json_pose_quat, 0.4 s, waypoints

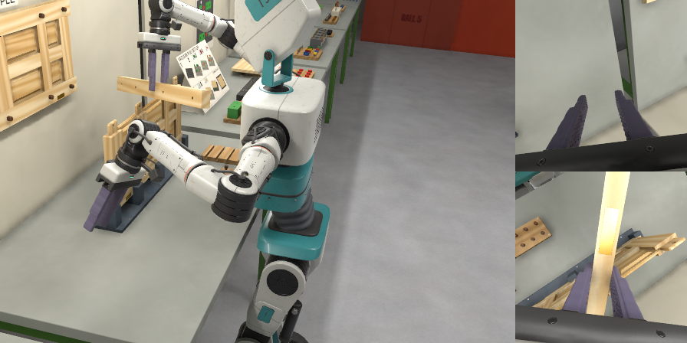R 462 -46 395, -4 26 -97, 66 73 17, 28. L 402 485 213, 39 28 -88, 10 93 34, 47. Base. Camera -203 1496 939, 18 -88 -45, -97 -23 6
{"right": {"position": [0.462, -0.046, 0.395], "rotation": [0.065, -0.346, -0.929, -0.115], "gripper": 0.028}, "left": {"position": [0.402, 0.485, 0.213], "rotation": [0.189, 0.085, 0.965, 0.160], "gripper": 0.047}, "base": [0.000, 0.000, 0.000]}

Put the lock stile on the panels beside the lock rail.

{"right": {"position": [0.465, -0.053, 0.404], "rotation": [0.081, -0.544, -0.829, -0.096], "gripper": 0.000}, "left": {"position": [0.402, 0.485, 0.214]}}
